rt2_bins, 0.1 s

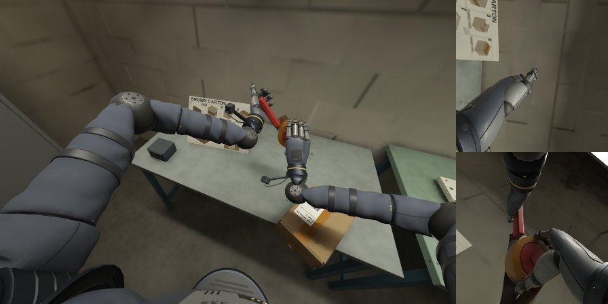R 621 -157 1115, 97 -13 -21, 24 21 95, 96, tips 15 -14 122, 22 106 124, 4 104 125, -13 101 122, -28 98 106. L 695 -64 1260, 53 -64 56, -84 -35 41, 0, tips 64 -96 80, 23 -78 104, 5 -83 111, -13 -77 106, -32 -71 92. Base. Head 9 47. Camera 130 12 1514, 67 11 -73, 16 -99 0

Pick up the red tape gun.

0 128 128 128 128 128 128 19 128 128 128 128 128 128 128 128 128 128 128 128 128 128 128 128 129 127 128 128 128 255 128 128 128 128 128 128 128 128 128 128 127 128 128 130 128 128 128 128 128 128
